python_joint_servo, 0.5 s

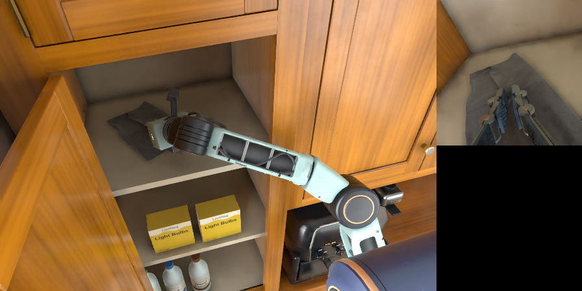R joints -11 27 72 57 -76 68 -125, 553 437 1572, 85 29 -43, 30 -95 -6, 11. Torso joints 445. Camera -175 399 2070, 76 -14 -64, -24 -97 -7
arm.servo_j([-0.192, 0.467, 1.250, 0.997, -1.330, 1.191, -2.183])
arm.gripper.move(0.011)
torso.move(0.445)

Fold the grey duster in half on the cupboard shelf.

arm.servo_j([-0.180, 0.469, 1.258, 0.994, -1.314, 1.187, -2.186])
arm.gripper.move(0.000)
